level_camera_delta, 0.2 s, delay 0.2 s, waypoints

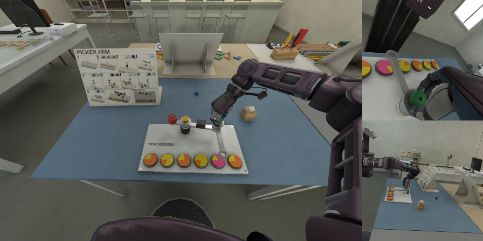R 157 386 318, 0 100 0, -83 0 -56, 24, tips 13 22 104, 20 59 105, 5 58 105, -8 34 55, -18 33 49. Base. Camera 513, 0 78 63, 100 0 0

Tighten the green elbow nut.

R500500499500560500485t501511497i499493499m500493498r500500496l501500497 B500500499
